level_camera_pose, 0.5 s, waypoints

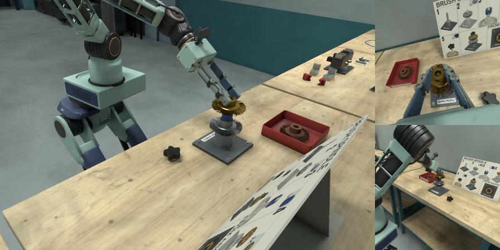R 136 322 714, 63 59 -50, -62 0 -78, 36. Base. Camera 497, 3 51 86, 100 -6 0
R534580429563559450438500422036 B500500500

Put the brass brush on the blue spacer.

R534584429563559450438500422027
